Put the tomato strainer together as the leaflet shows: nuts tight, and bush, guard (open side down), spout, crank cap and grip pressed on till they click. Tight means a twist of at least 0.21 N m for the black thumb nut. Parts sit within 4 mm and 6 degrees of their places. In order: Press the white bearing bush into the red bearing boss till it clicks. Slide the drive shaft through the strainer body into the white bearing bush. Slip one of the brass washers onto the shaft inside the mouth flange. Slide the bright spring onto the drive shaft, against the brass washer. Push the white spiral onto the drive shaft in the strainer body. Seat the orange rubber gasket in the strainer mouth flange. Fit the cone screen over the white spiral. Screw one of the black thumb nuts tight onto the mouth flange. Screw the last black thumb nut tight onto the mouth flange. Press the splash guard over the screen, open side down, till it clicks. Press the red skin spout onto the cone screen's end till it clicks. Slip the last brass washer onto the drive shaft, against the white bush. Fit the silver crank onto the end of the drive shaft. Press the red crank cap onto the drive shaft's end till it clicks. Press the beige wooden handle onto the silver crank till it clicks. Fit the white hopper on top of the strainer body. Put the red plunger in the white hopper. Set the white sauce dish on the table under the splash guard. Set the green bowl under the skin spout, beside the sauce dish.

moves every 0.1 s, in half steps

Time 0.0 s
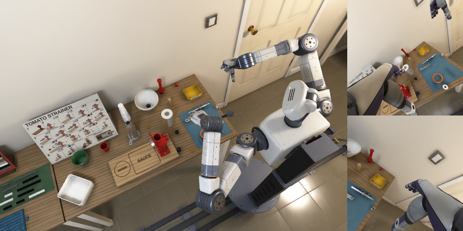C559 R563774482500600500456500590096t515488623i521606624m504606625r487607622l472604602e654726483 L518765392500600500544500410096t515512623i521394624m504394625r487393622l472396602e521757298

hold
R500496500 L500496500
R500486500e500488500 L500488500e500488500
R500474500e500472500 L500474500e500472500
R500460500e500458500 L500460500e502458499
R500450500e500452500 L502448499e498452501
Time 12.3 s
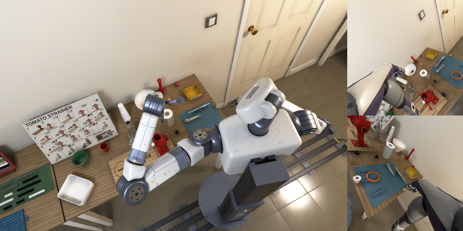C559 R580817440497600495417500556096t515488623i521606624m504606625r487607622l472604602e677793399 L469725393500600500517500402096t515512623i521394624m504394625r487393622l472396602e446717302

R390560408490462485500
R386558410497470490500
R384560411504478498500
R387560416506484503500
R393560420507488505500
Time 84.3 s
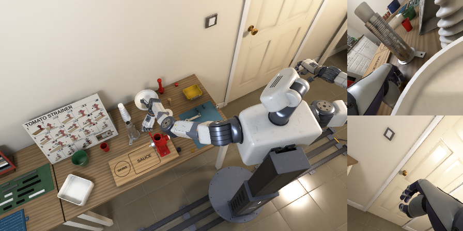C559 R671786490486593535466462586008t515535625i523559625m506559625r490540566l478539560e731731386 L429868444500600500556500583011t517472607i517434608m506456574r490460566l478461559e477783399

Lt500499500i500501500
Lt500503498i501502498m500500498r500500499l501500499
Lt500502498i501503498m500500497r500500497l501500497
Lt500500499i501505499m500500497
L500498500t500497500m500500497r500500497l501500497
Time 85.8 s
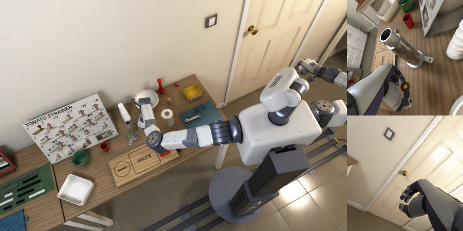C559 R671786490486593535466462586008t515535625i523559625m506559625r490540566l478539560e731730386 L429845438525593527551463578012t518473606i518436608m506455565r490459558l478459552e460771370

L484456443549502455500
L478472435547504456500
L474486428546506458500
L474494423544510464500
L477498420544514468500
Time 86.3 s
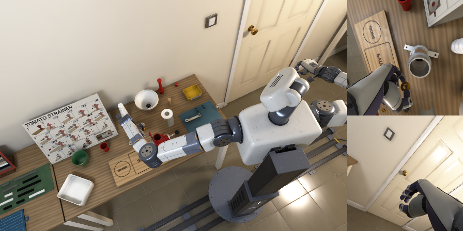C559 R671786490486593535466462586008t515535625i523559625m506559625r490540566l478539560e731730386 L426837423556562555533422554012t518473606i518437608m506455564r490458557l478458552e456759348

L486498420544518473500
L494496418544522477500
L504492417546526481500
L513486417548530484500
L522482417551532485500
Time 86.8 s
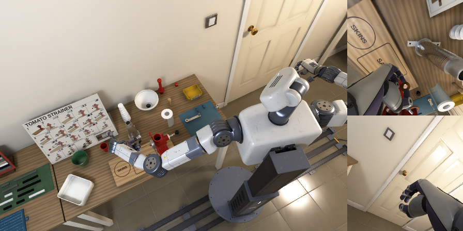C559 R671786490486593535466462586008t515535625i523559625m506559625r490540566l478539560e731730386 L426834403576527560522404515012t518473606i518437608m506455564r490458557l478458552e461766338

L532478418551536485500
L542478433547532487500
L549482464536524491500
L545490486520514494500
L526494498508508498500
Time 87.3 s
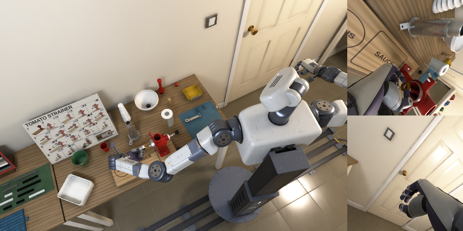C559 R671786490486593535466462586008t515535625i523559625m506559625r490540566l478539560e731730386 L436828390589501546512403478012t518473606i518437608m506455564r490458557l478458552e466772333

L509498500
hold
hold
L500502500501498497500
L504502503507488487500
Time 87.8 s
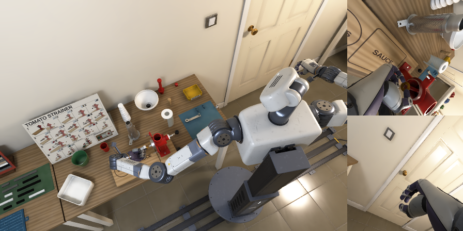C559 R671786490486593535466462586008t515535625i523559625m506559625r490540566l478539560e731730386 L437828390589500545512403477012t518473606i518436608m506455564r490458557l478458552e467772332

L509504504510478477500
L509504504510480479500
L509504504
L507500505t499499500i501505497r500499500
L507500505
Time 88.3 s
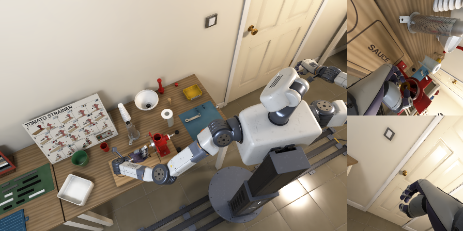C559 R671786490486593535466462586008t515535625i523559625m506559625r490540566l478539560e731730386 L439828391583487554503404472012t518473606i518436608m506455564r490458557l478458552e470776331

L506500503
L506500503
L508500503
L509500504
L512500505
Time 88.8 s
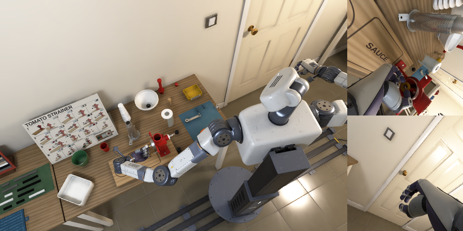C559 R671786490486593535466462586008t515535625i523559625m506559625r490540566l478539560e731730386 L440828392583487554503404472012t517473607i518437607m506455564r490458557l478458552e471777330

L512500505
L511500503
L509500504e501496493
L506500503
hold
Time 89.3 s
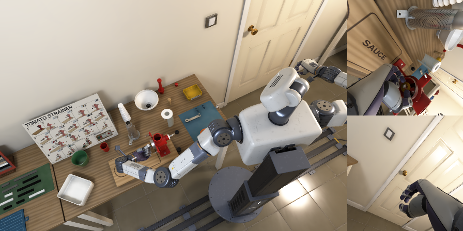C559 R671786490486593535466462586008t515535625i523559625m506559625r490540566l478539560e731730386 L443828393583487554503404472012t517473607i518437607m506455564r490458557l478458552e472776328

hold
hold
L498500501i501502499
Lt500499500i500501500
Lt500502500i500498500
L496498500t500505500i499496500
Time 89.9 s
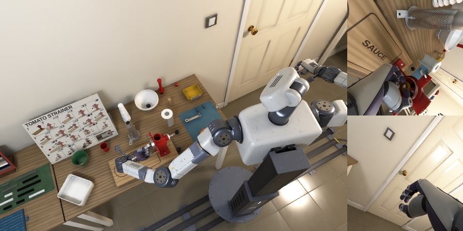C559 R671786490486593535466462586008t515535625i523559625m506559625r490540566l478539560e731730386 L443828393583487554503404472012t517473607i518437608m506455564r490458557l478458552e472776328

L479486498502504504500t499506500i499492500m500500502r500501502l500501501
L461468498505508509500t499501499i499495500m500501505r500501504l500500503
L457430518508518520500t498507500i499489500m500500506l501502505
L468396543513528534500t499504499i499494500m500500506r500500504l500501503
L494378566519540542500t499510506i499490507m500500505
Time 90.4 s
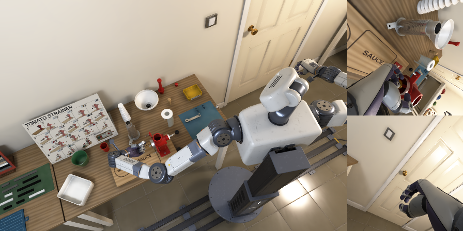C559 R671786490486593535466462586008t515535625i523559625m506559625r490540566l478539560e731730386 L436816396590496544512407466027t516482607i516424608m506456571r490459562l478460556e466770331

L518384578526546545500t500505503i499495503r500500502l500500502
L547410586531550543500t500508509i500494510r500500502e480468513
L571438589535554541500t500506508i500494507
L598480585534556536500t500507511i500494511r500500502l501500501
L619510583537556533500t500504507i499496505m500500501r500501501
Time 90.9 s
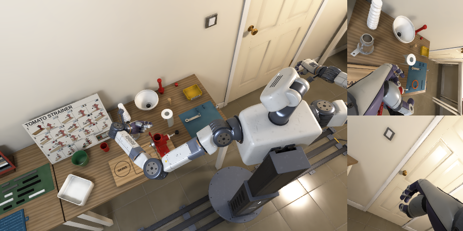C559 R671786490486593535466462586008t515535625i523559625m506559625r490540566l478539560e731730386 L449798415597524505522426436044t515493620i515413621m506456574r490459565l478460558e461763335

L630534577537554528500t501505504i500495504r500501501e501524524
L632542573536552526500t501504502i500495502l500501501
L631550570535550525500t501505501i500494501
L629554566534548523500t501504501
L631558565534546523500t499505500i500496500
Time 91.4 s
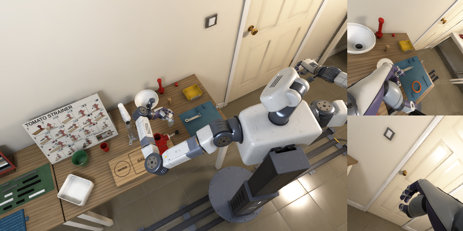C559 R671786490486593535466462586008t515535625i523559625m506559625r490540566l478539560e731731386 L480809431584548474501452412055t517500624i515405625m506456575r490460566l478461560e462770343

L632560565533546526500t498504500
L631560567536546526500t498505500i500496500
L631558570536546526500t499506500i500495500
L628556574537544528500
L627556576538546530500t501505499i501496499
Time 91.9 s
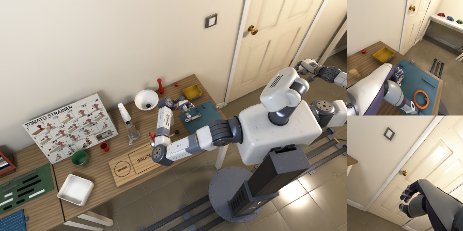C559 R671786490486593535466462586008t515535625i523559625m506559625r490540566l478539560e731731386 L510824447557574464472476407067t515509624i515398625m506456575r490460566l478461560e468785361

L624554580541546531500i500497499
L623550581542546533500t500503499
L619546583545544535500
L616544584546544537500
L605542581545542535500
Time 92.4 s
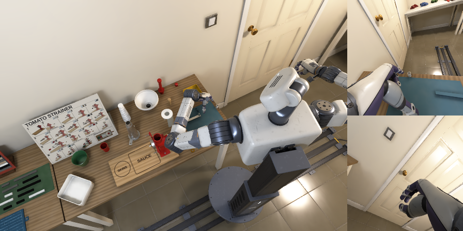C559 R671786490486593535466462586008t515535625i523559625m506559625r490540566l478539560e731731386 L538837468521596479441495420072t515512623i515395624m506456575r490460566l478461560e483797383

L592542574541538531500
L569548555530528523500
L550550535520520517500
L525536514512510510500
L509516504
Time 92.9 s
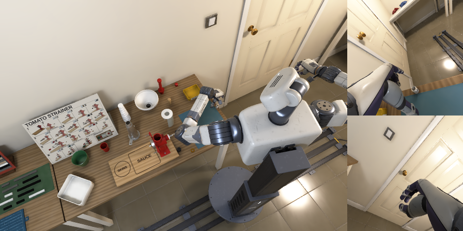C559 R671786490486593535466462586008t515535625i523559625m506559625r490540566l478539560e731731386 L554848481500600499424499435072t515512623i515395624m506456575r490460566l478461560e496800395

hold
hold
hold
Li501500500
Li503499500m499500511
Li506499500m498486534
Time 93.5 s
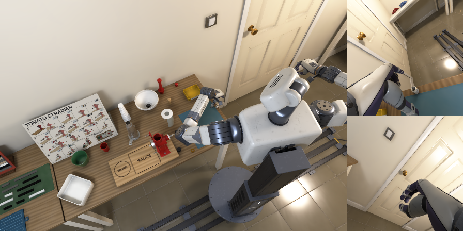C559 R671786490486593535466462586008t515535625i523559625m506559625r490540566l478539560e731731386 L554848481500600500424500435072t515512623i516395624m506457577r490460566l478461560e496801395

Li507499500m499463546
Li506500500m501443536
Li503500500m502457516
Lm501475501
Lm500489499
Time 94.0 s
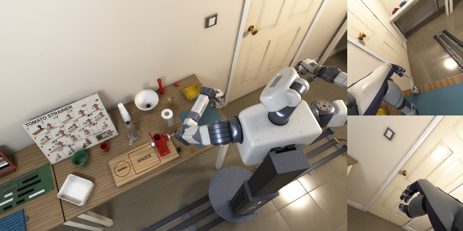C559 R671786490486593535466462586008t515535625i523559625m506559625r490540566l478539560e731731386 L554848481500600500424500435096t515513623i524394624m506400625r490460566l478461560e496801395

hold
hold
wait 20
L500504500t500497501i500501501m500502500
L502518499499500507500t500483501i500516501m500513500
L504536500498500514500t500487501i500516501
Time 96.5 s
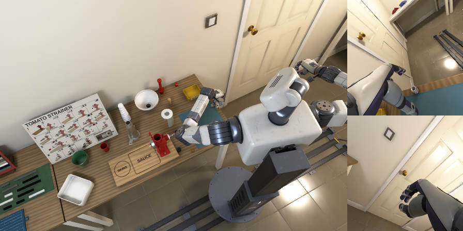C559 R671786490486593535466462586008t515535625i523559625m506559625r490540566l478539560e731731386 L554849481498600500424499435094t515507624i524399626m506398625r490460566l478461560e496801395

L507546501498498519500t500488500m500512500
L505548502498498519500t500489500i500510500m500512500
L503538501t500486500i500513500m500512500
L500526500t500486500i500512500m500512500
L497518499t500490500i500510500m500512500
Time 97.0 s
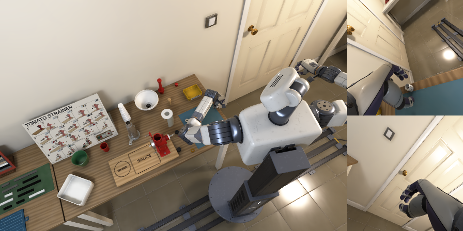C559 R671786490486593535466462586008t515535625i523559625m506559625r490540566l478539560e731731386 L554859481487599499425489434050t515485624i524421625m506419625r490460566l478461560e501802396

L499510498t500498500i500501500m500502500
Lt500499500i500503500m500503500
Lt500499500
Lt501493499i500505499m500505499r500500498l501499498
Lt500491500i500510500m500509500r500500501l501500500
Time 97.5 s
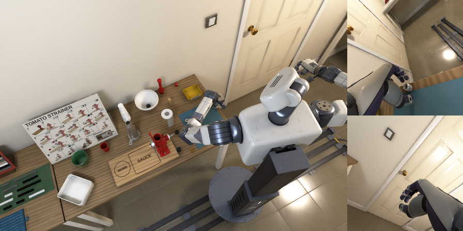C559 R671786490486593535466462586008t515535625i523559625m506559625r490540566l478539560e731731386 L554860481487599499425490434038t515480624i524427625m506426625r490460565l479461559e501803396

Lt500489500i500511500m500511500r500500501
Lt500490500i500511500m500511500r500500501l500500501
Lt500491500i500505500m500510500
Lt500497500i500505500m500504500
Li500501500m500500499
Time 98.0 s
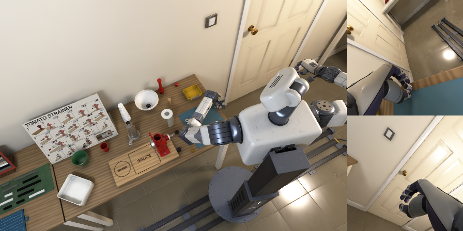C559 R671786490486593535466462586008t515535625i523559625m506559625r490540566l478539560e731731386 L554860481487599499425490434014t515468625i524440626m506439626r490460566l479461559e501803396

Lt500495498i499503499m500502498r500500498l500500499
Lt501489496i499504498m500504498r500500497l500500497
Lt501492498i499503499m500503499r500500497l501500497
Lt501492498i499504499m500505499r500500497
Li499505499r500500497l501499498
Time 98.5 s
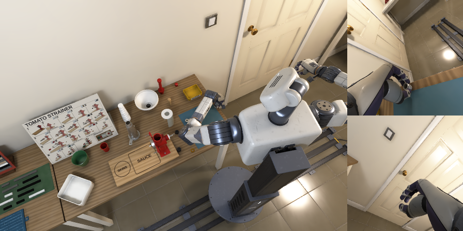C559 R671786490486593535466462586008t515535625i523559625m506559625r490540566l478539560e731731386 L554860481487599499425490434012t515467624i523440625m506439625r490460563l479461557e501803396

Lr500500497l501500498
Lr500500497l500500498
Lr500500497l500500498
hold
L497486499r500499498l500499498
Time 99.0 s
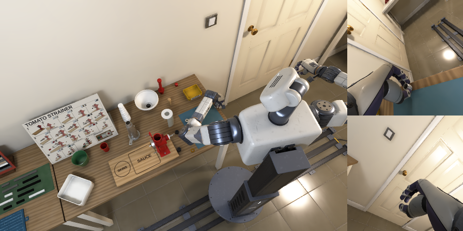C559 R671786490486593535466462586008t515535625i523559625m506559625r490540566l478539560e731731386 L554860481487599499425490434012t515467624i523441625m506439625r490460559l479460553e501803396

L494458497499498498500
L473430487494490489500
L440412470489480479500t500492498r500499499l500499499
L408410453485470467500
L391414437482464460500t500490497m500505498l500499499
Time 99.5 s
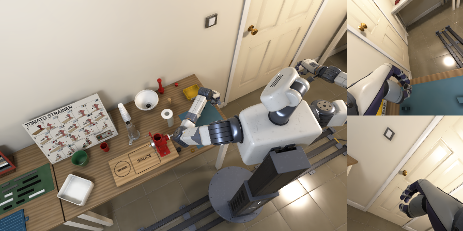C559 R671786490486593535466462586008t515535625i523559625m506559625r490540566l478539560e731731386 L544844475500600493433495426012t515467624i523441625m506439625r490459557l478459551e490799390

L388422432480460456500t501489496i499505498m500506497r499499499
L389426429477458456500t501488496
L388426432475456456500r499499499e436456398
L386424431476456458500
L382422433475454461500
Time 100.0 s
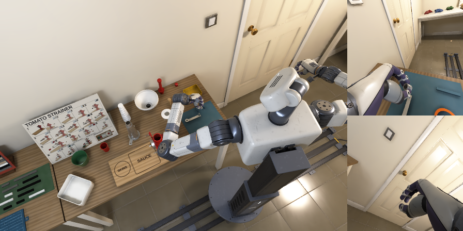C559 R671786490486593535466462586008t515535625i523559625m506559625r490540566l478539560e731730386 L519825458540590483462499407011t515467624i523441625m506439625r489457556l478458551e472789365

L378422434474452464500
L377422435471450465500
L376424438469450466500e473436417
L377426440467448467500e487448426
L378432439467446470500e497460437
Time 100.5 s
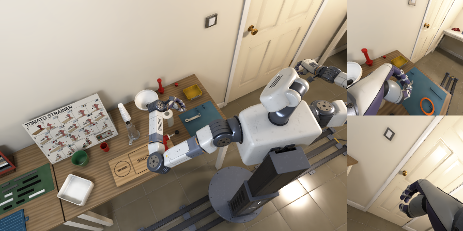C559 R671786490486593535466462586008t515535625i523559625m506559625r490540566l478539560e731731386 L490805443570571488501482402011t515467624i523441625m506439625r489457556l478458551e463773343

L376436434462444470500
L375442427460444471500
L373458419458444467500
L373482410459446465500
L381514404464450460500
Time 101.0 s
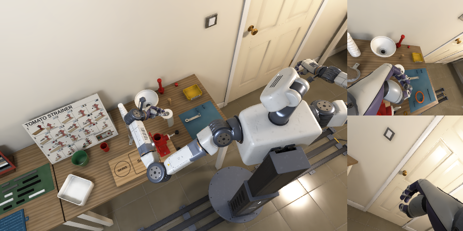C559 R671786490486593535466462586008t515535625i523559625m506559625r490540566l478539560e731730386 L461792426587549506534448422011t515467624i523441625m506439625r489457556l478458551e465768331

L390544397470454459500
L402570393476460458500e515506477
L412588390482464460500
L424598397487470462500
L436604407491474464500
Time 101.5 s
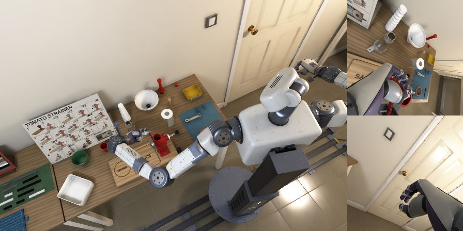C559 R671786490486593535466462586008t515535625i523559625m506559625r490540566l478539560e731731386 L437807402593520529534423446011t515467624i523441625m506439625r489457556l478458551e468770327

L449602418492476466500
L459592429492480472500
L480574447493484479500
L501556468494488485500
L513534486497494490500
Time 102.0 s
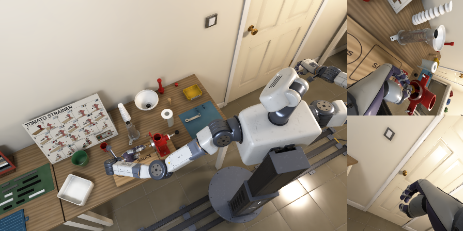C559 R671786490486593535466462586008t515535625i523559625m506559625r490540566l478539560e731731386 L429826387590501544523414455011t515467624i523441625m506439625r489457556l478458551e466775337

L511516494t502493498i500503499m500504498
hold
hold
Lt500493498
L500500500500498500500
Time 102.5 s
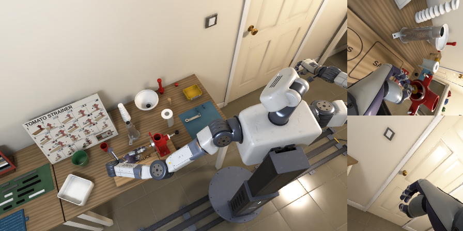C559 R671786490486593535466462586008t515535625i523559625m506559625r490540566l478539560e731731386 L431828386590500544522413455012t516467624i524441625m506439625r489457556l478458551e467776338

L504502503502494495500
L506502503504492491500
L510502506
L510500506503496496500
L509500504
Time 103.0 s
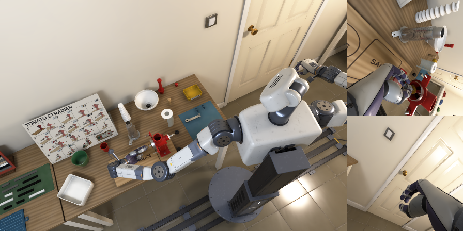C559 R671786490486593535466462586008t515535625i523559625m506559625r490540566l478539560e731731386 L432828388588495548520413454012t516467624i524441625m506439625r489457556l478458551e469778336

L506498503
L506498503
L506500503
L509500504
L510500506
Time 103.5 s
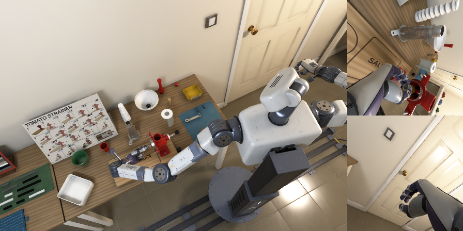C559 R671786490486593535466462586008t515535625i523559625m506559625r490540566l478539560e731731386 L434828389587495549520413454012t516467624i524441625m506439625r489457556l478458551e470779334

L512500505
L511500503
L511500503
L512500505
L512500505
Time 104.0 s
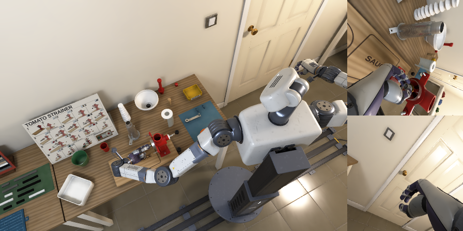C559 R671786490486593535466462586008t515535625i523559625m506559625r490540566l478539560e731731386 L437828390587495549520414454012t516467624i524441625m506439625r489457556l478458551e472780331

L512500505
L512500505
L513500507
L512500505
L510500506e503496492
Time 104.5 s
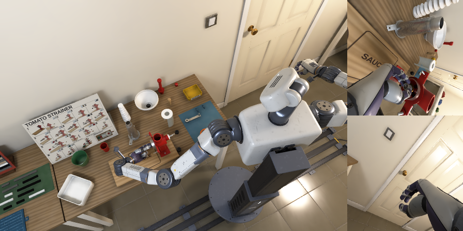C559 R671786490486593535466462586008t515535625i523559625m506559625r490540566l478539560e731731386 L440828391587495549520413454012t516467624i524441625m506439625r489457556l478458551e475781328

L509500504
L509500504
hold
L503500501
hold
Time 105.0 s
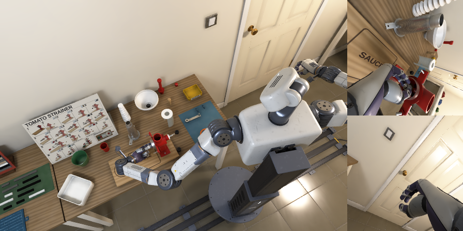C559 R671786490486593535466462586008t515535625i523559625m506559625r490540566l478539560e731730386 L441828392587495549520413454012t516467624i524441625m506439625r489457556l478458551e475780327

hold
hold
Lm500504499
Lt500497499i500501499m500502499
Lt500501500i500499500m500499500
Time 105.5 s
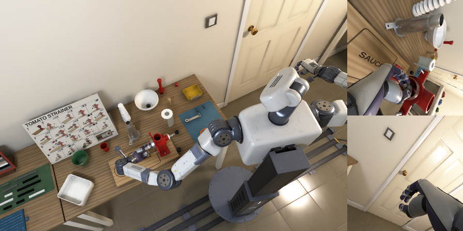C559 R671786490486593535466462586008t515535625i523559625m506559625r490540566l478539560e731730386 L441828392587495549520413454012t516467624i524441625m506439625r489457556l478458551e475780327

Lt500503500i500497500m500497500
Lt500504500i500495500m500495500
Lt500506500i500493500m500493500r500502502l500501501
Lt500504500m500492501r500502506l501502505
Lm500492501r500500505l500501504
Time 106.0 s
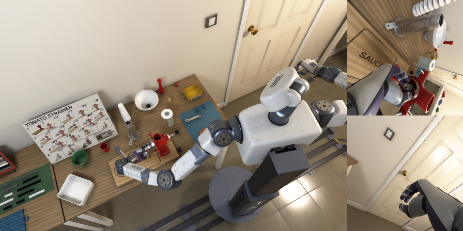C559 R671786490486593535466462586008t515535625i523559625m506559625r490540566l478539560e731730386 L441828392587495549520414454024t515474624i524434625m506435624r490459558l478459552e475780327

Lm500492502r500500503l501502504
Lr500500502l501502503
Lm500492503r500500502l501501503
L483498498498502501500r500500502
L456494493496504505500t500504500i500496500m500488503r500500502
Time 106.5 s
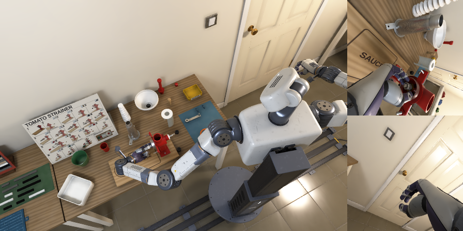C559 R671786490486593535466462586008t515535625i523559625m506559625r490540566l478539560e731730386 L440828391587495548520413454027t515474624i524433625m506431625r490459563l479461558e475780327

L436474524489514514500m500489502r500500502l500500501
L432450569480526526500m500500499l500500501
L435432601475530535500t500504500i500496500m500502498r500500501l500500501
L441432605475526538500m500503499r500501501
L447436597475522540500t500505500i500495500m500498500
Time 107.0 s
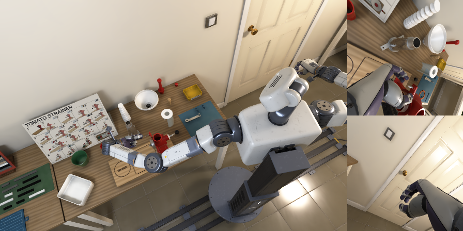C559 R671786490486593535466462586008t515535625i523559625m506559625r490540566l478539560e731731386 L425818406593520531531413463039t515480624i524426625m506425625r490459565l478461559e460767346

L446440587479518538500
L445444576482514539500
L439448574484508544500t500503500i499497500m500497500
L432446578485506553500
L429446584486506561500t500505500i500496500m500496500
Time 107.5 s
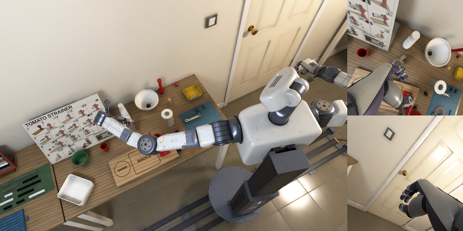C559 R671786490486593535466462586008t515535625i523559625m506559625r490540566l478539560e731730386 L410806425581556515558424472048t515484624i523421625m506421625r490460566l478461559e453756364

L428454591488506569500i500497500
L432472600489506575500t500505500i500495500m500495500
L445492607490508577500
L456514611492510576500
L463530611494512575500
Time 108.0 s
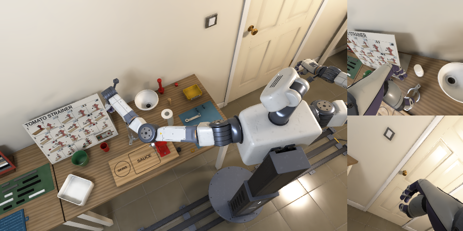C559 R671786490486593535466462586008t515535625i523559625m506559625r490540566l478539560e731730386 L393801448535594504591468473059t515490624i523416625m506416625r490460566l478461559e454754378

L474544597495512564500
L485554571497508547500
L494550541499506528500
L499532516
hold
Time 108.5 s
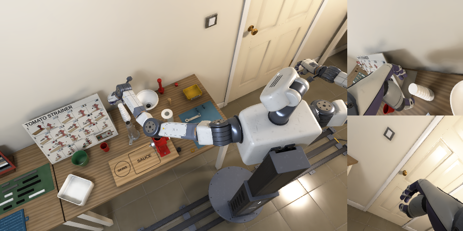C559 R671786490486593535466462586008t515535625i523559625m506559625r490540566l478539560e731730386 L388811463500600499594499467060t515490624i523416625m506415625r490460566l478461559e458760386

hold
L503502501
hold
hold
hold
L500502500
